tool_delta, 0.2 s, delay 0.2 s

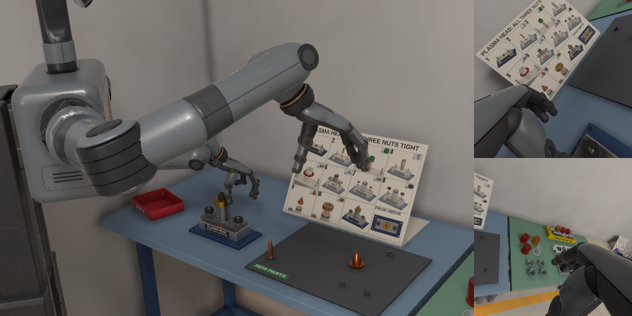R 146 415 1036, 0 100 0, 99 0 16, 96, tips 17 -13 122, 29 106 123, 6 107 125, -18 107 121. L -34 737 1612, 0 100 -1, -90 -1 -44, 62, tips 19 -7 124, 27 -86 125, 6 -86 125, -13 -40 67. Camera 853, -2 35 93, 100 7 0

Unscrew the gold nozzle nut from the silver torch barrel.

R503499499500500500500 L448494500500500466498t496498500i500500500m500500500r500500500
